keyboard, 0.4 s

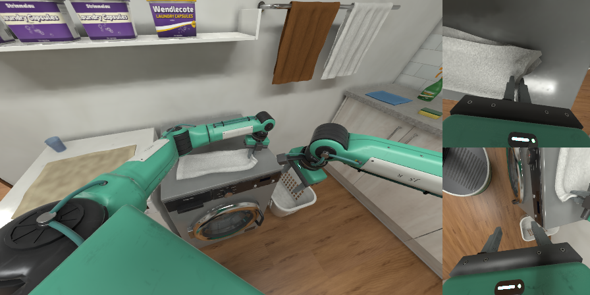R 243 434 307, -6 98 17, -28 -18 94, 65. L 154 553 542, -15 99 -2, 98 15 14, 8. Head 28 42. Camera 1427, 0 67 74, 100 0 0

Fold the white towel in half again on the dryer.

L> a10 r40 s3 l3 x2
